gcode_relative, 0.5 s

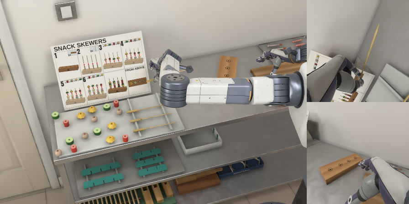R 467 117 153, -1 48 -88, 95 28 14, 96, tips 15 -12 123, 21 106 124, 4 106 125, -13 107 122, -28 104 102. L 462 618 117, 2 39 -92, -100 4 0, 0, tips 16 -36 124, 17 -57 126, 6 -45 62, -10 -43 56, -22 -42 51. Base. Camera -885 645 1261, 72 -1 -69, -2 -100 -1

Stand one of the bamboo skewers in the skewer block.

T2 G91 G1 X35.6 Y-84.1 Z14.6 A-16.6 B0.7 C-2.6 S0.0
